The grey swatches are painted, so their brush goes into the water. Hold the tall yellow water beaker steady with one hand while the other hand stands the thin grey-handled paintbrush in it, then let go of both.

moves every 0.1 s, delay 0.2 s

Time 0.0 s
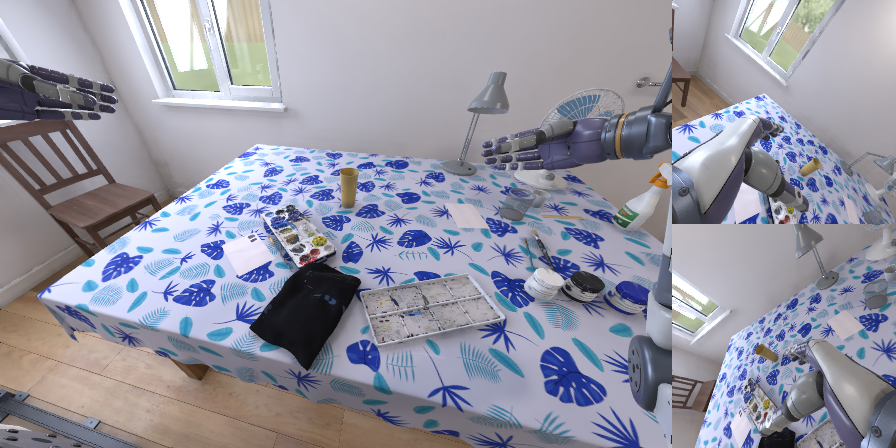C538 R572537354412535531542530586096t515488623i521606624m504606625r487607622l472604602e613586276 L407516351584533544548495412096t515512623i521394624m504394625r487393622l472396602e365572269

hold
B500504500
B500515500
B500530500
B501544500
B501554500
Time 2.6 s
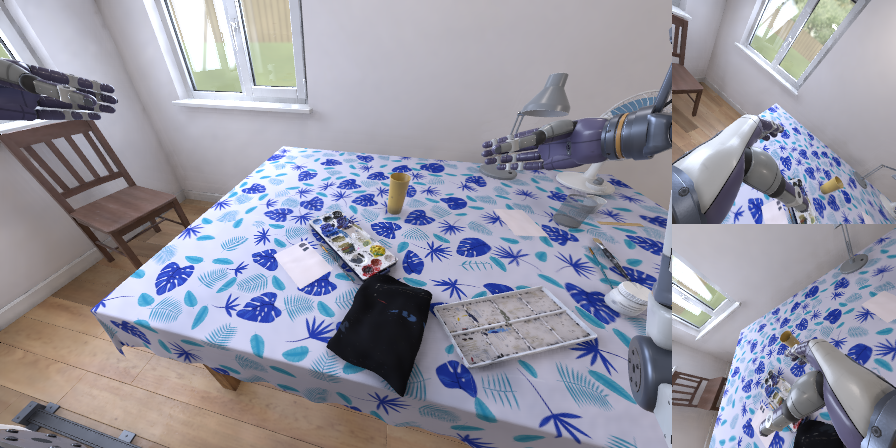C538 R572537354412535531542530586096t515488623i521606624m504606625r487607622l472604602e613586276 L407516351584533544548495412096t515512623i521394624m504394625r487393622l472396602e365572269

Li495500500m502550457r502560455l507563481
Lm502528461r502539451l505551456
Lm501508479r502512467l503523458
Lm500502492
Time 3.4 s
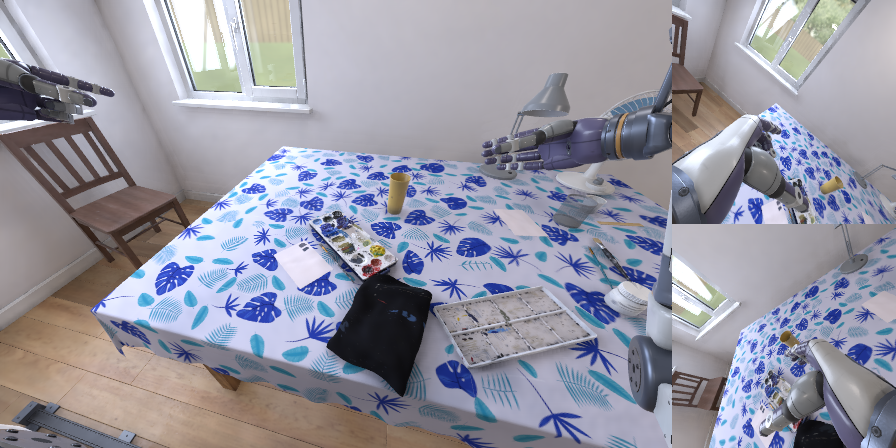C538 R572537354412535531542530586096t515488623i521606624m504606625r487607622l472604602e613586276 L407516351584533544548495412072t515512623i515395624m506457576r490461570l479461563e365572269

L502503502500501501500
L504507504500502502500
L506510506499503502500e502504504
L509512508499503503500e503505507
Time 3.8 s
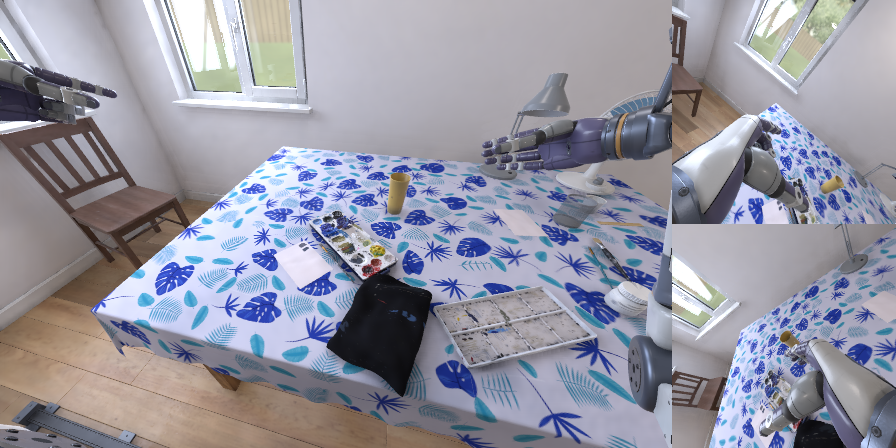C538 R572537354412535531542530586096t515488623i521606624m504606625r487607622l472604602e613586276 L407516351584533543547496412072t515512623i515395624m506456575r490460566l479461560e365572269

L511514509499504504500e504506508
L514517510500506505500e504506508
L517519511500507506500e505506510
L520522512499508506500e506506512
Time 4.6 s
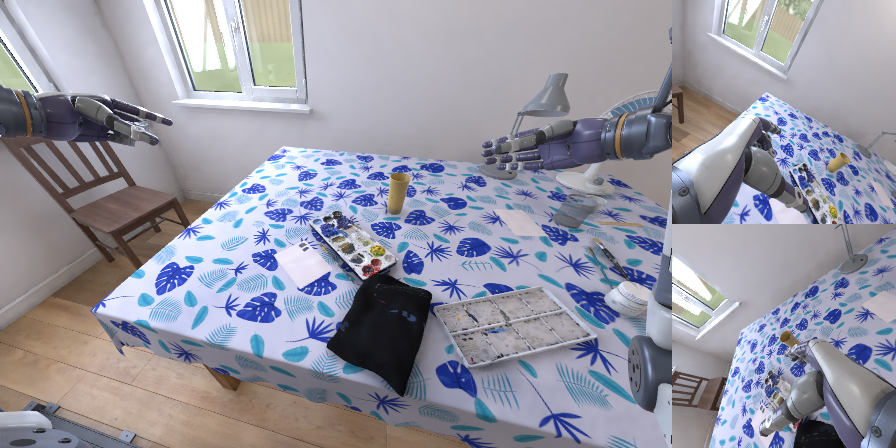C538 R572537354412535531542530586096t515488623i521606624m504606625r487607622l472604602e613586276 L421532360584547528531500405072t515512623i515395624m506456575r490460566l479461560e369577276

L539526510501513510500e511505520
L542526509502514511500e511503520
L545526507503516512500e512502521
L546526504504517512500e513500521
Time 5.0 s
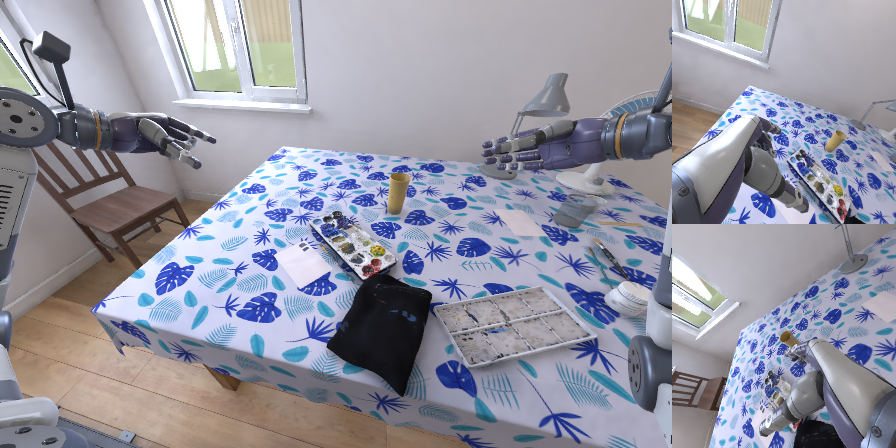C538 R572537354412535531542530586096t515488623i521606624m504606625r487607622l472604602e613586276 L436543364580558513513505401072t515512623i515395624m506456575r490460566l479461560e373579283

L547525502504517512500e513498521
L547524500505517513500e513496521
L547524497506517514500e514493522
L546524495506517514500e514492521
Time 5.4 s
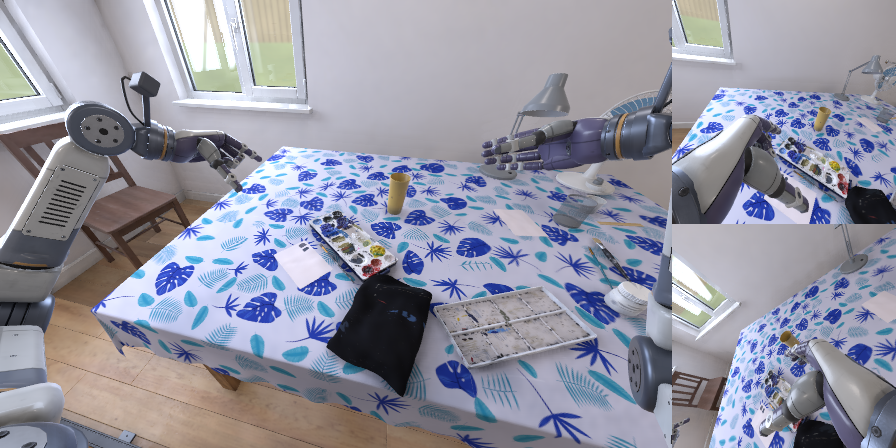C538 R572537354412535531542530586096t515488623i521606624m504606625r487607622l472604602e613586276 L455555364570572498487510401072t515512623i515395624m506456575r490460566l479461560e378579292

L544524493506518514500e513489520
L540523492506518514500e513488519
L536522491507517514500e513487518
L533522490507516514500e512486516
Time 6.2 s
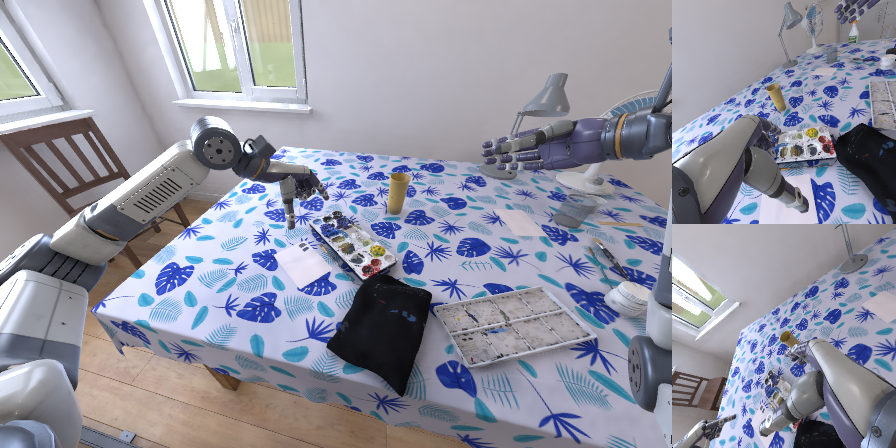C538 R572537354412535531542530586096t515488623i521606624m504606625r487607622l472604602e613586276 L486575358530595488437511423072t515512623i515395624m506456575r490460566l479461560e390570309

L513517493505512511500e509486509
L509515494505510510500e508487507
L507513494505509509500e507487506
L505511496504507508500e506489505
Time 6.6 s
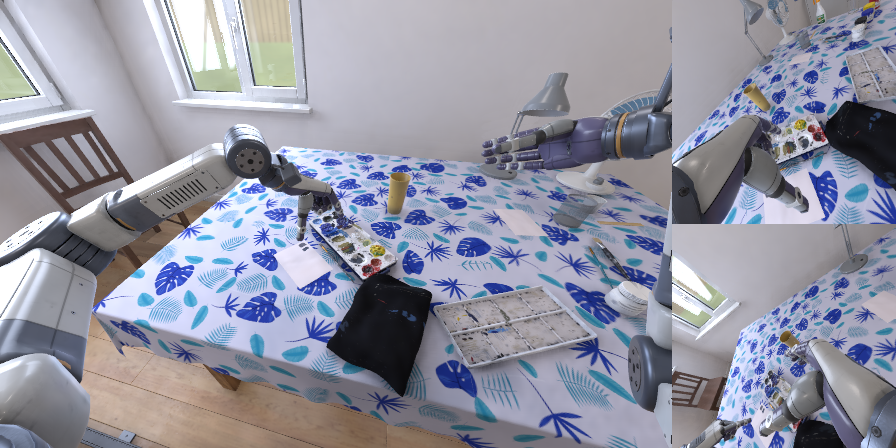C538 R572537354412535531542530586096t515488623i521606624m504606625r487607622l472604602e613586276 L492583354511599492423504437072t515512623i515395624m506456575r490460566l479461560e394563313

L503510497503506507500e505490504
L502507498502505505500e504492503
L501505498501503503500e502495502
L501503499501502502500
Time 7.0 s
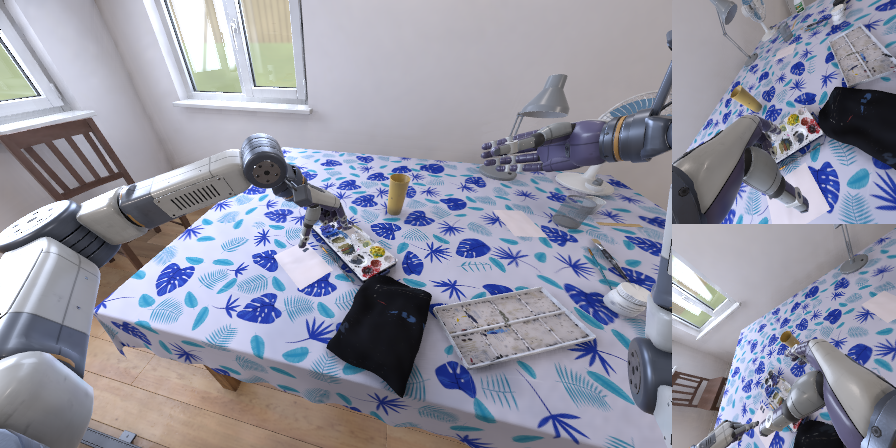C538 R572538354412535531542530586096t515488623i521606624m504606625r487607622l472604602e613586276 L493588353499600497416498445072t515512623i515395624m506456575r490460566l479461560e397559316

hold
hold
hold
hold
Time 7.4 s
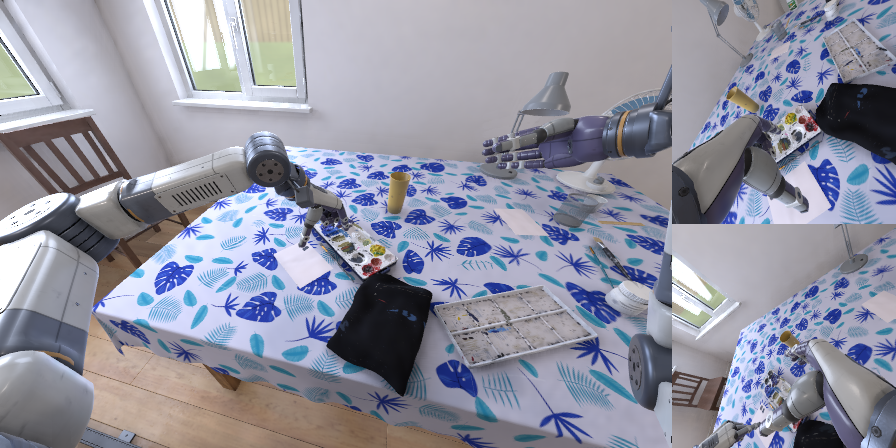C538 R572536354412535531542530586096t515488623i521606624m504606625r487607622l472604602e613585277 L493588353497600498415496447072t515512623i515395624m506456575r490460566l479461560e397556316

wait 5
R500500501
R499502505499502501500
R497504514498504502500e498497502
R495508524497507503500e498495503
R494512532496510503500e497495505
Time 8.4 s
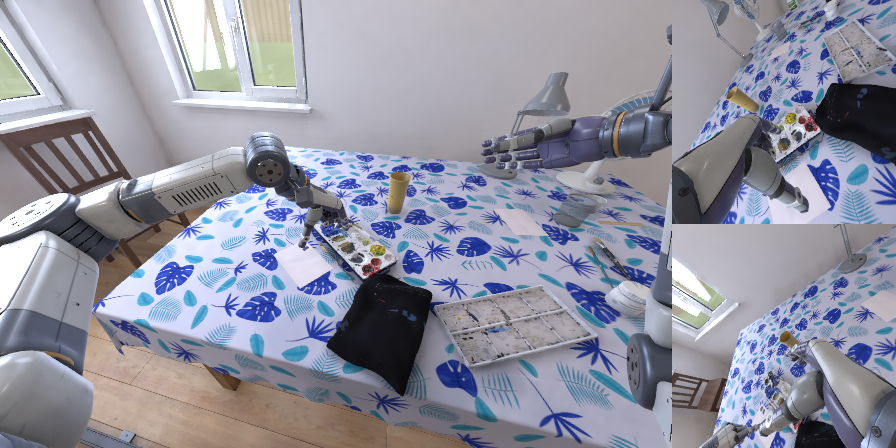C538 R571537356412534533543531585096t515488623i521606624m504606625r487607622l472604602e613585277 L493588353497600498415496447072t515512623i515395624m506456575r490460566l479461560e397556316

R493516540496513503500e495494508
R493520546496515503500e494492510
R492524550497517503500e493492510
R493528552499518501500e493490511
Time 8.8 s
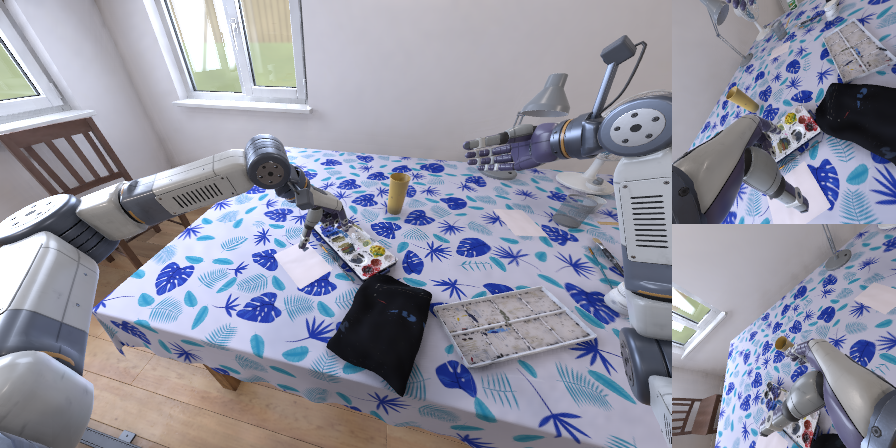C538 R569543371416532544554537576096t515488623i521606624m504606625r487607622l472604602e611584279 L493589353497600498415496447072t515512623i515395624m506456575r490460566l479461560e397557316

R494531552501519499500e492490511
R496532549503518498500e492489511
R497532546506517496500e491489511
R499529541508514494500e491490510
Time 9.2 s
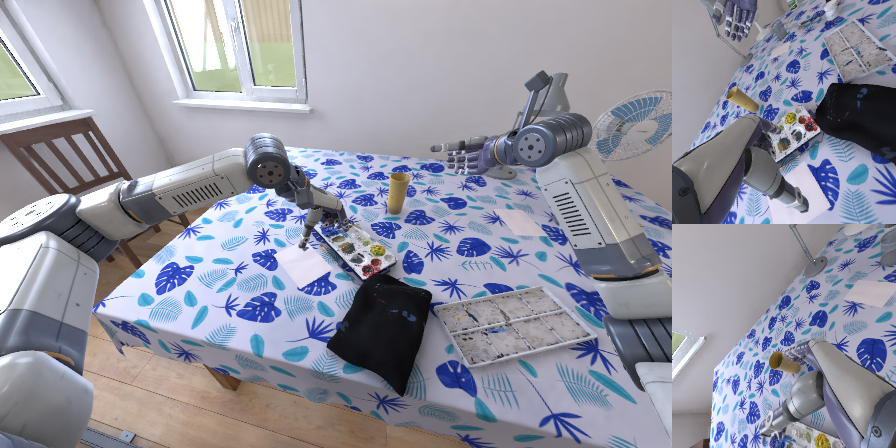C538 R567555393429532563571538559096t515488623i521606624m504606625r487607622l472604602e608579284 L493588353497600498415496447072t515512623i515395624m506456575r490460566l479461560e397557316

R499528536509511492500e491489510
R499525531510508491500e492488509
R500521526510505491500e493488508
R500519521509503491500e493490507
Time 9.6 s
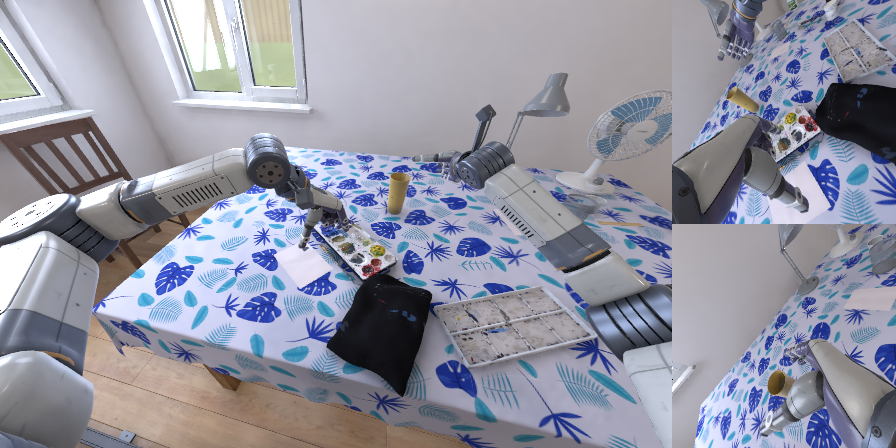C538 R567567410445530578583525549096t515488623i521606624m504606625r487607622l472604602e605575288 L493588353497600498415496447072t515512623i515395624m506456575r490460566l479461560e397557316

R500516516508501492500e494492506
R500513512507499493500e496493504
R500510509505498493500e496494504
R500508506503498495500e497495503
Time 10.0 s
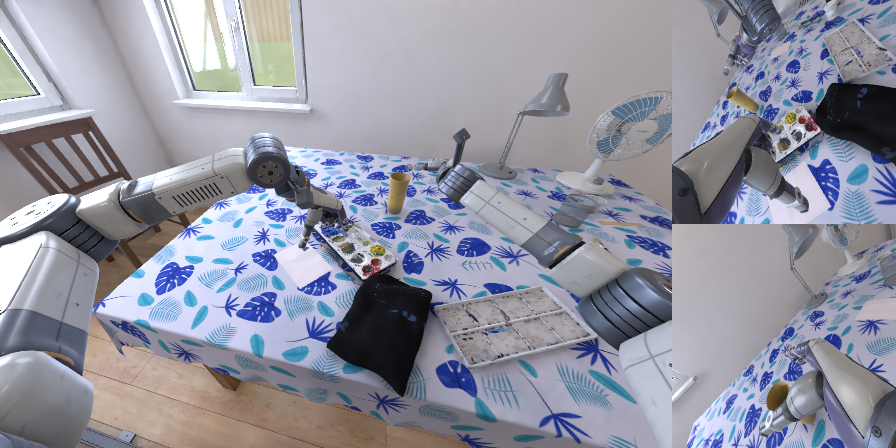C538 R567574418451526583587508549096t515488623i521606624m504606625r487607622l472604602e602570291 L493588353497600498415496447072t515512623i515395624m506456575r490460566l479461560e397556316

R499505504502499497500e498497501
R500502502
hold
hold
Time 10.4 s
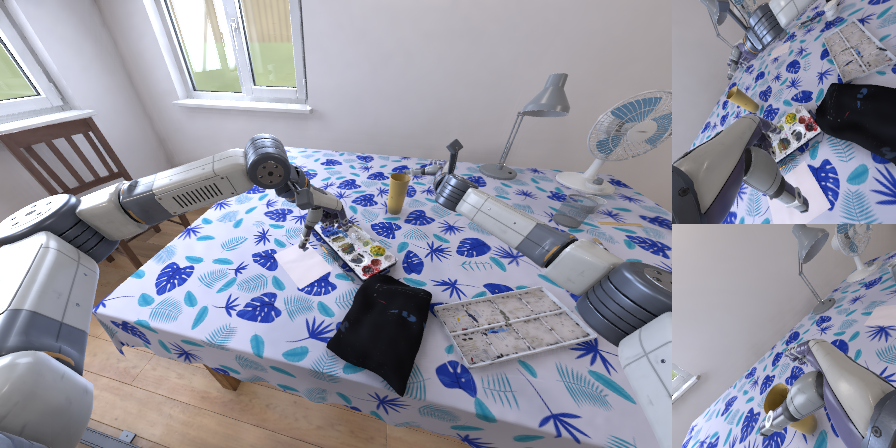C538 R567577421451526583586500551096t515488623i521606624m504606625r487607622l472604602e600568292 L493589353497600498415496447072t515512623i515395624m506456575r490460566l479461560e397557316

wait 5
R500504500e500504500 L500504500e500505500
R500511500e500511500 L500511500e500512500
R500520500e500518500 L500519500e500519500
R500525500e500523500 L500525501e499522500
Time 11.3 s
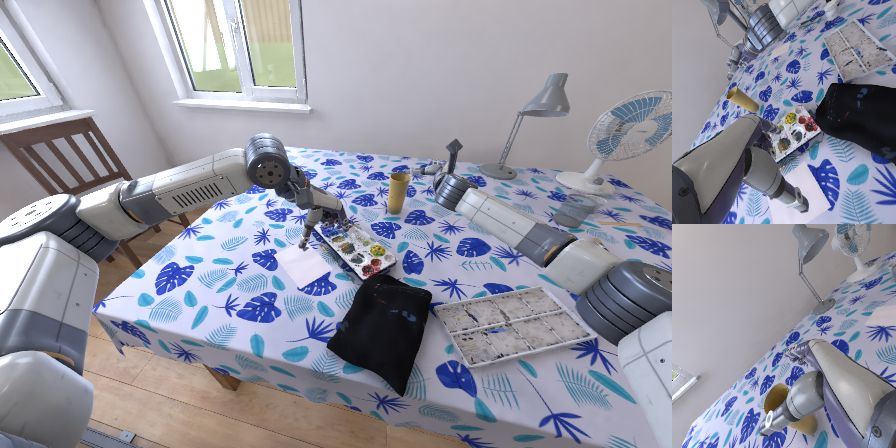C538 R567577421451525583586500551096t515488623i521606624m504606625r487607622l472604602e600568293 L493589353497600498415496447072t515512623i515395624m506456575r490460566l479461560e397557316

R500526500e500525500 L500526501e499523500
R500525500e500524500 L500525500e500524500
R500523500e500523500 L500523500e500524500
R500524500e500524500 L500524500e500524500
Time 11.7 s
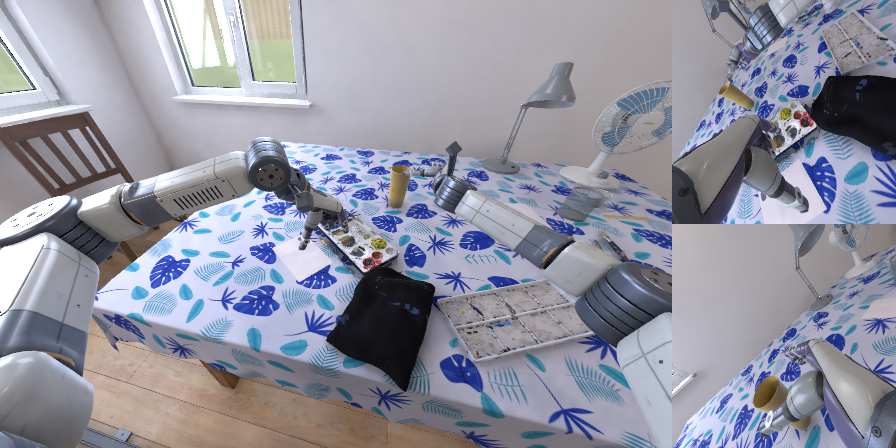C538 R567578421451526583586500551096t515488623i521606624m504606625r487607622l472604602e600569292 L493590353497600498415496447072t515512623i515395624m506456575r490460566l479461560e397557316

R500524500e500524500 L500523500e500523500
R500523500e500524500 L500523500e500523500
R500520500e500522500 L500521500e500522500
R500516500e500517500 L500516500e500520501
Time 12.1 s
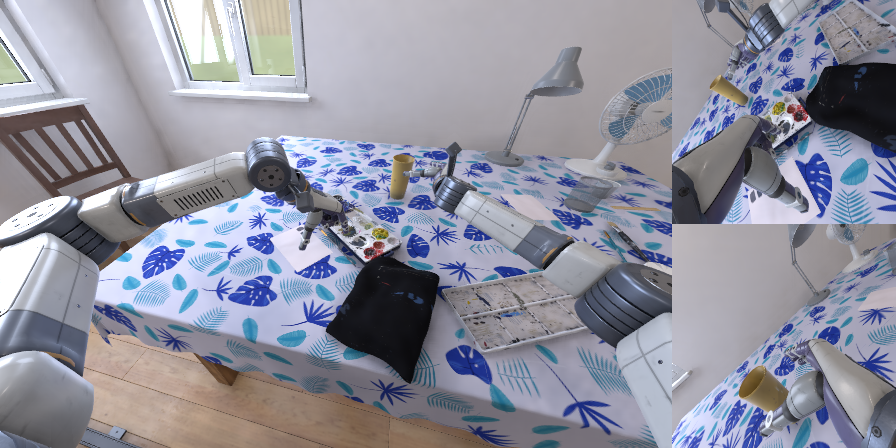C538 R567579421451526583586500551096t515488623i521606624m504606625r487607622l472604602e600569292 L493590353497600498415496447072t515512623i515395624m506456575r490460566l479461560e397557316

R500509500e501510500 L500509500e500512500
Re501502500
hold
L500499499
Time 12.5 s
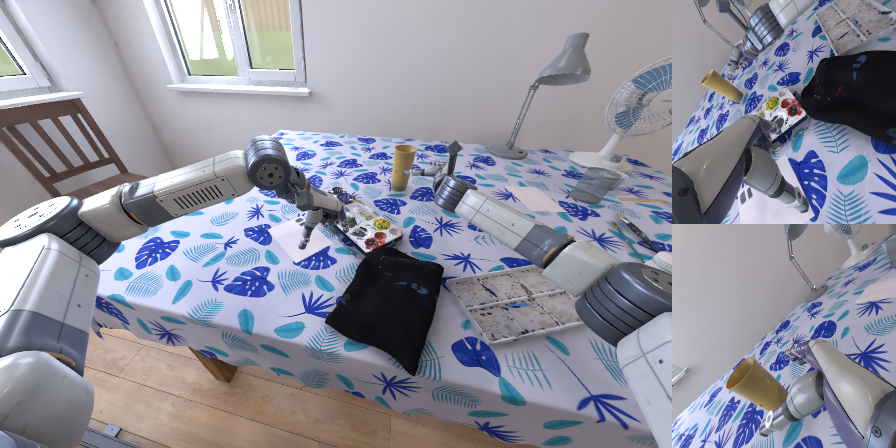C538 R567578421451526583586500551096t515488623i521606624m504606625r487607622l472604602e600569292 L493589353497600498415496447072t515512623i515395624m506456575r490460566l479461560e397558316

hold
hold
hold
hold
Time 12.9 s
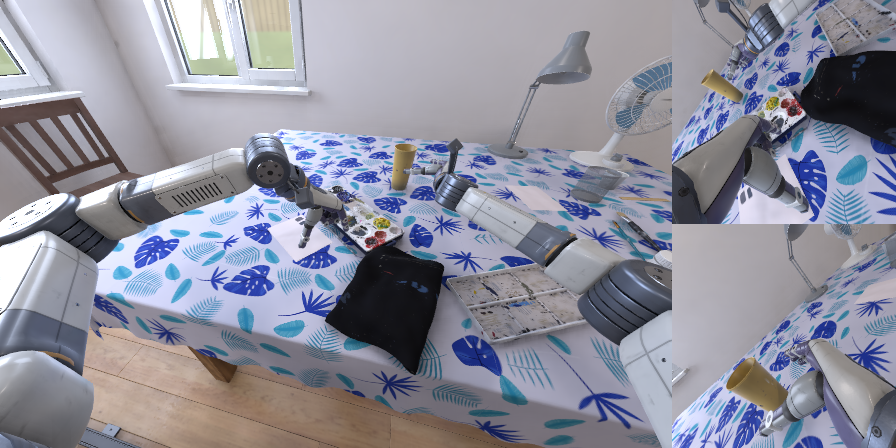C538 R567577421451526583586500551096t515488623i521606624m504606625r487607622l472604602e600568293 L493588353497600498415496447072t515512623i515395624m506456575r490460566l479461560e397556316

hold
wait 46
R498501505t500504501i500496501m500495500r500495500l500497502e494503503 L501504500500499500500
R495503510e487506507 L503508499
R492506517i500495501m500495500r500495500l500497502e478508511 L504512497500498500500
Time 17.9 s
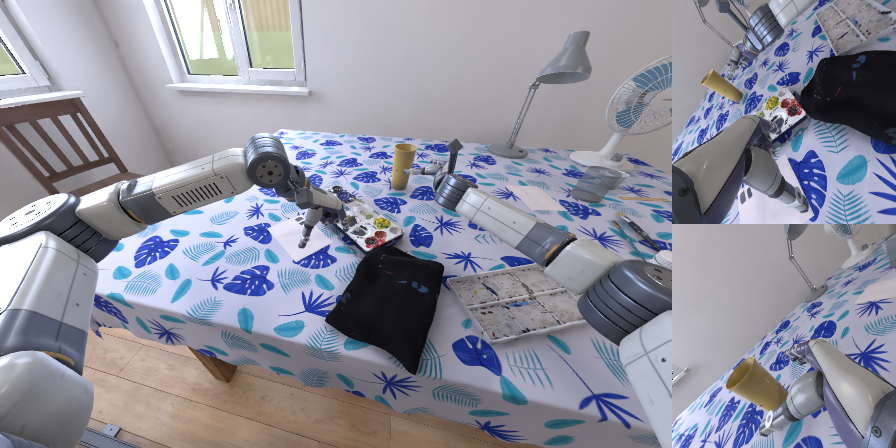C538 R567577421451526583586500551096t515488623i521606624m504606625r487607622l472604602e600568293 L493588353497600498415496447072t515512623i515395624m506456575r490460566l479461560e397556316

R490507521499501499500t500505501m500500501l500498501e471505513 L505515497500498500500
R488508523t500502500i500499500m500499500e465501516 L505517497500498500500
R487508523t500501500e462498516 L504517498500498500500
R489507520e464497513 L503515500
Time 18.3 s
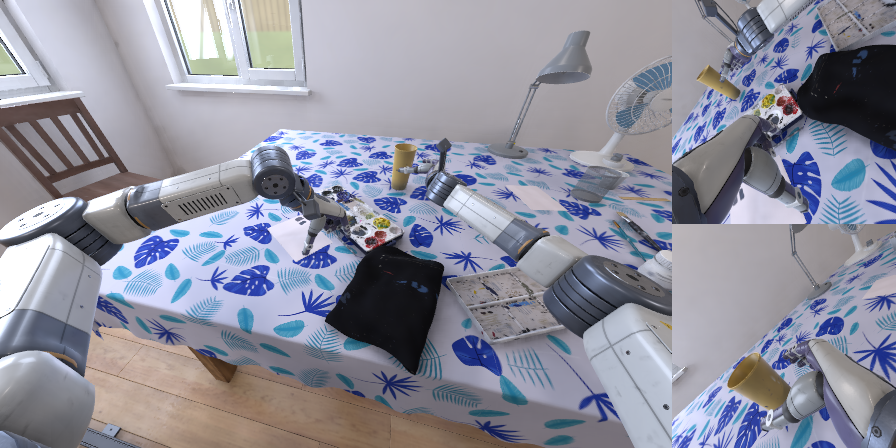C538 R564579428451527583586500551092t515494624i521600626m504602626r488601622l472600604e592570297 L495594352497600498417496445072t515512623i515395624m506456575r490460566l479461560e398558316

R491505516e467496510 L502512501
R493503512 L501510500
R495502508 L500507500
R497501504 L498503499
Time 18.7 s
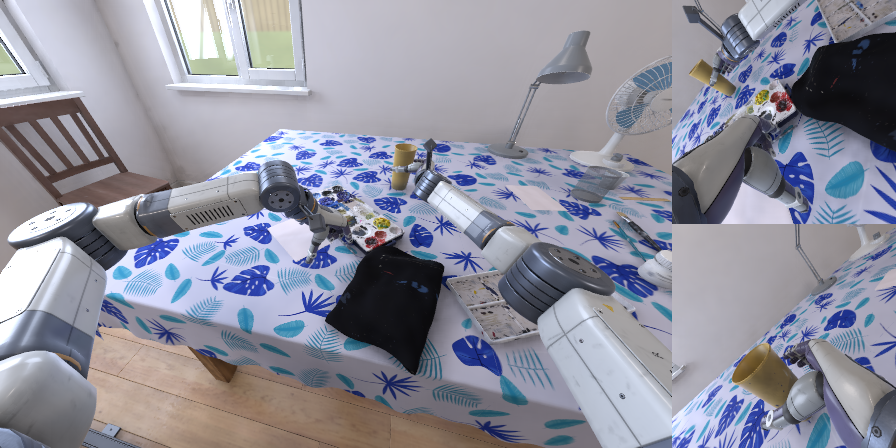C538 R559582436451527583586500551092t515494624i521600625m504600625r488601622l472600605e577569303 L496600351497600498417496444072t515512623i515395624m506456575r490460566l479461560e399561317

L495501497
L491500494
L488500493
L487500492
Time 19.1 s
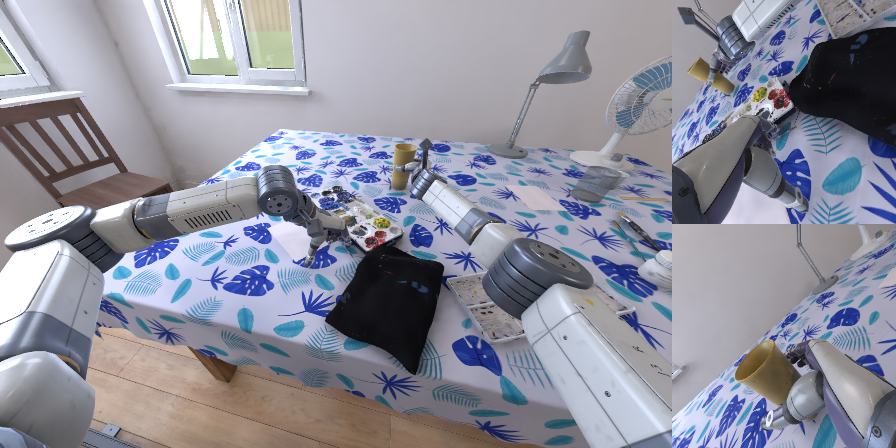C538 R558582438451527583586500550092t515494624i521600625m504600625r488601622l472600605e571568304 L495601351497600498417496444072t515512623i515395624m506456575r490460566l479461560e398561316

L487500492
L487499493
L489497494
L493495496
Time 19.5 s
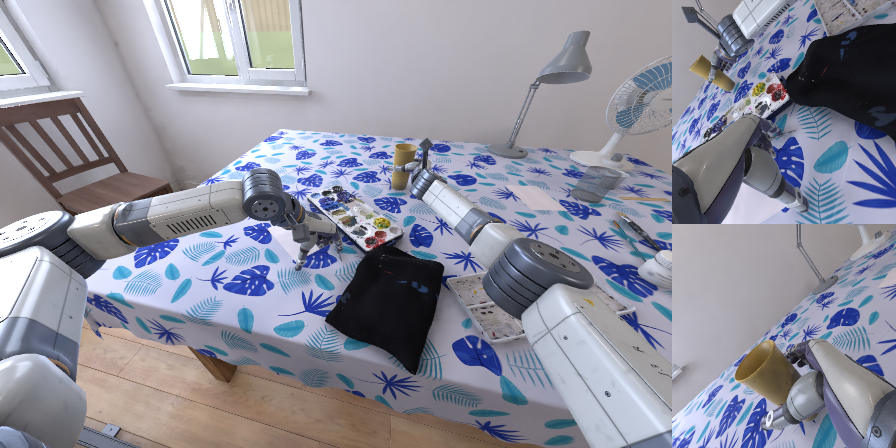C538 R558582438452527583586500550092t515494624i521600625m504600625r488601622l472600605e571568304 L490601348497600498417496444072t515512623i515395624m506456575r490460566l479461560e392561312

L498494499
L500496500
hold
hold
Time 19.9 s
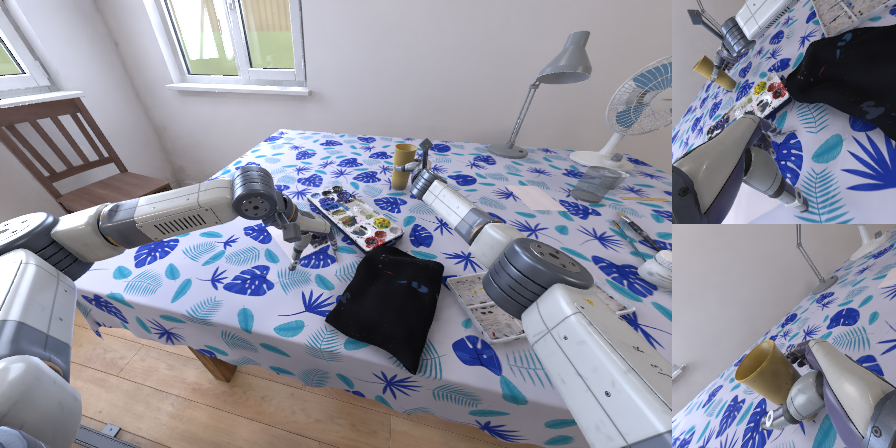C538 R558582438452527583586500550092t515494624i521600625m504600625r488601622l472600605e571568304 L487599346497600498417497444072t515512623i515395624m506456575r490460566l479461560e390561310

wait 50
Rt500506500i500495500m500495500r500495500l500499500 L503500502500502500500t500496501i500508501
Rt500513500i500488500m500488500r500488500l500494503 L507500503500505499500t500488501i500517498
Rt500512500i500488500m500488500r500488500 L510501504500509499500t500489501i500516497
Rt500512500i500489500m500488500r500488500l501490504 L513502505500511499500t500488499i500515487
